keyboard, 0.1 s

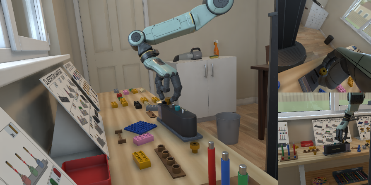R 96 211 847, 0 100 0, 70 0 -72, 39, tips 20 27 149, 31 86 150, 8 86 149, -13 48 77. Base. Camera 325, -2 21 98, 100 9 0

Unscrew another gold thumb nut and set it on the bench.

> x1
